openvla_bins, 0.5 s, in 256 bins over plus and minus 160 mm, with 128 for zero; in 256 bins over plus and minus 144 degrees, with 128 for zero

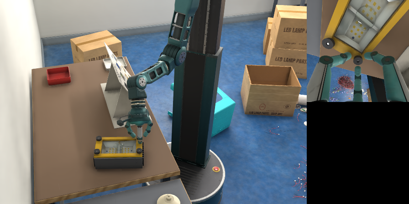R -60 150 1540, 1 81 59, -10 -58 81, 40, tips 0 -28 153, 24 14 152, -25 14 152. Base. Camera 1117, 0 -81 -58

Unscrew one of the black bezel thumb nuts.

127 128 129 128 128 128 51 128 132 128 125 126 128 131 126 128 128 128 128
